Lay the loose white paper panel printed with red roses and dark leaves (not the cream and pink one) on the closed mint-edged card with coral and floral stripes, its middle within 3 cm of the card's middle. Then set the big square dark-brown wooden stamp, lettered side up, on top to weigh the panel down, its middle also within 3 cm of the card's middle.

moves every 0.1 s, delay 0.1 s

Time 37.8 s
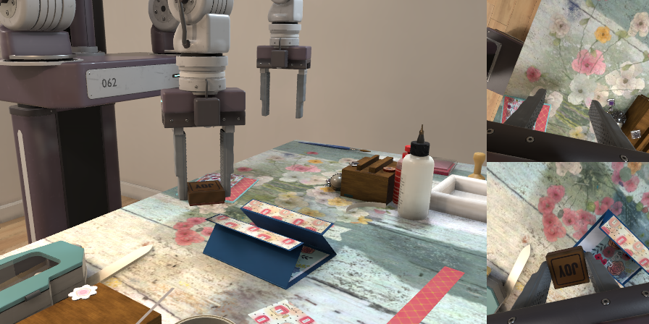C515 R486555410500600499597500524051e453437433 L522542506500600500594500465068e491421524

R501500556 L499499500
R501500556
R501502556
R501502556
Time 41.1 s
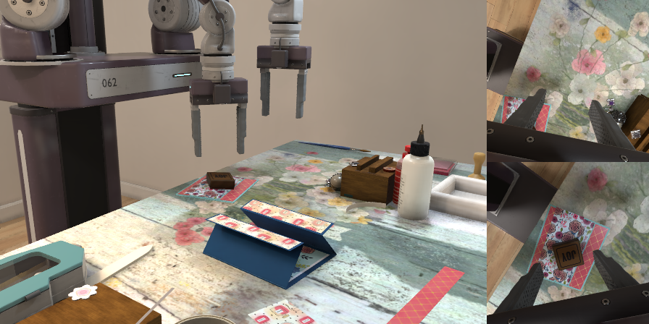C515 R487556480501600500597499524078e456432474 L522542506500600500594500465068e491421524

R498478500
R499488500
hold
hold
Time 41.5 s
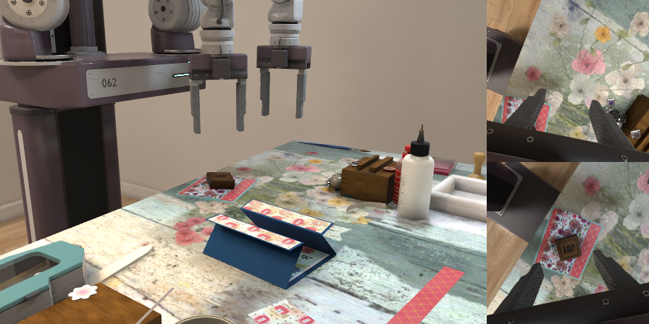C515 R487545480501600500597499524078e450426473 L522542506500600500594500465068e491421524

hold
hold
hold
hold
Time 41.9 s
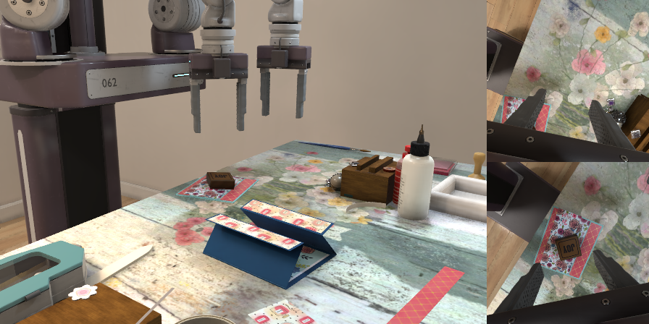C515 R487545480500600500597500524078e450426473 L522542506500600500594500465068e491421524

hold
hold
hold
hold
